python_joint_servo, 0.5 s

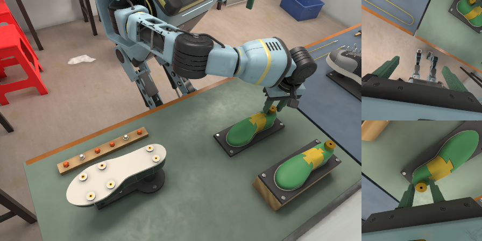R joints 132 11 -104 69 -73 82 -88, 592 -46 91, -5 4 -100, -60 -80 0, 38. L joints 139 31 -60 118 -56 115 -81, 342 129 322, 0 0 -100, 0 -100 0, 110. Torso joints 331. Base. Camera 735 -699 738, -40 47 -79, 72 70 5
right.servo_j([2.307, 0.194, -1.822, 1.197, -1.268, 1.434, -1.536])
right.gripper.move(0.038)
left.servo_j([2.428, 0.540, -1.043, 2.055, -0.979, 2.008, -1.420])
left.gripper.move(0.110)
torso.move(0.331)
base.move(0.000, 0.000, 0.000)

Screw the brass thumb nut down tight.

right.servo_j([2.329, 0.193, -1.842, 1.244, -1.311, 1.416, -1.488])
right.gripper.move(0.000)
left.servo_j([2.429, 0.540, -1.043, 2.056, -0.978, 2.008, -1.419])
